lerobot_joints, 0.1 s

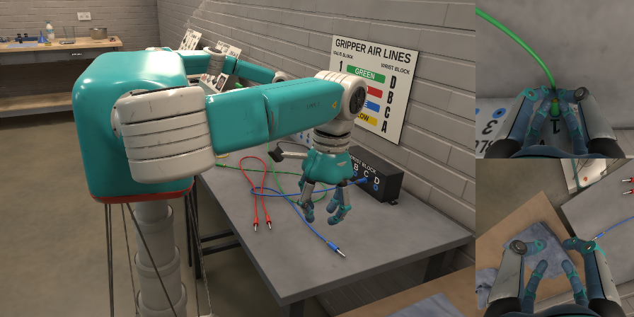R joints 77 106 -70 121 108 -87 8, 336 -441 249, -1 0 -100, 91 42 -1, 37, tips 0 -25 124, 25 0 123, 0 25 123, -25 0 123. L joints 64 64 -75 66 90 -67 -20, 555 469 45, 11 2 -99, -81 58 -8, 11, tips 0 9 121, 8 0 120, 0 -15 123, -14 0 123. Torso joints 524. Base. Camera 89 -937 614, 17 88 -44, 98 -18 0
{"right_j1.pos": 77.5, "right_j2.pos": 105.7, "right_j3.pos": -70.2, "right_j4.pos": 121.0, "right_j5.pos": 107.9, "right_j6.pos": -87.1, "right_j7.pos": 8.5, "right_grip.pos": 29, "right_thumb_x.pos": 0.0, "right_thumb_y.pos": -25.2, "right_thumb_z.pos": 123.5, "right_index_x.pos": 25.1, "right_index_y.pos": 0.0, "right_index_z.pos": 123.4, "right_middle_x.pos": 0.0, "right_middle_y.pos": 24.9, "right_middle_z.pos": 123.2, "right_ring_x.pos": -25.2, "right_ring_y.pos": 0.0, "right_ring_z.pos": 123.3, "left_j1.pos": 63.9, "left_j2.pos": 63.7, "left_j3.pos": -75.2, "left_j4.pos": 65.7, "left_j5.pos": 89.8, "left_j6.pos": -67.4, "left_j7.pos": -20.0, "left_grip.pos": 8, "left_thumb_x.pos": 0.0, "left_thumb_y.pos": 9.2, "left_thumb_z.pos": 121.3, "left_index_x.pos": 8.2, "left_index_y.pos": 0.0, "left_index_z.pos": 120.2, "left_middle_x.pos": 0.0, "left_middle_y.pos": -14.8, "left_middle_z.pos": 123.5, "left_ring_x.pos": -14.4, "left_ring_y.pos": 0.0, "left_ring_z.pos": 123.2, "t1.pos": 524.3, "forward.pos": 0.0, "left.pos": 0.0, "turn_left.pos": 0.0}

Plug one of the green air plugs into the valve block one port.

{"right_j1.pos": 77.5, "right_j2.pos": 106.1, "right_j3.pos": -70.2, "right_j4.pos": 121.3, "right_j5.pos": 107.9, "right_j6.pos": -86.9, "right_j7.pos": 8.4, "right_grip.pos": 29, "right_thumb_x.pos": 0.0, "right_thumb_y.pos": -25.1, "right_thumb_z.pos": 123.7, "right_index_x.pos": 25.6, "right_index_y.pos": 0.0, "right_index_z.pos": 123.3, "right_middle_x.pos": 0.0, "right_middle_y.pos": 24.8, "right_middle_z.pos": 123.3, "right_ring_x.pos": -25.5, "right_ring_y.pos": 0.0, "right_ring_z.pos": 123.7, "left_j1.pos": 63.4, "left_j2.pos": 65.0, "left_j3.pos": -75.3, "left_j4.pos": 68.4, "left_j5.pos": 89.7, "left_j6.pos": -67.6, "left_j7.pos": -18.8, "left_grip.pos": 9, "left_thumb_x.pos": 0.0, "left_thumb_y.pos": 18.3, "left_thumb_z.pos": 121.7, "left_index_x.pos": 16.8, "left_index_y.pos": 0.0, "left_index_z.pos": 121.2, "left_middle_x.pos": 0.0, "left_middle_y.pos": -15.9, "left_middle_z.pos": 121.0, "left_ring_x.pos": -15.9, "left_ring_y.pos": 0.0, "left_ring_z.pos": 120.7, "t1.pos": 524.4, "forward.pos": -0.1, "left.pos": 0.0, "turn_left.pos": 0.0}
